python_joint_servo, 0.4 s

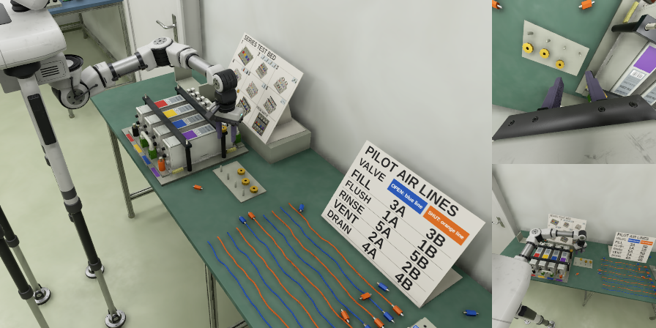R joints -4 100 87 89 80 94 59, 660 -365 172, 0 1 -100, -59 81 1, 42. Torso joints 674. Base. Camera 53 -1466 1082, 41 65 -64, 85 -53 1
arm.servo_j([-0.067, 1.745, 1.517, 1.547, 1.398, 1.635, 1.027])
arm.gripper.move(0.042)
torso.move(0.674)
base.move(0.000, 0.000, 0.000)

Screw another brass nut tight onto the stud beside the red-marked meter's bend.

arm.servo_j([0.016, 1.707, 1.608, 1.407, 1.427, 1.557, 0.431])
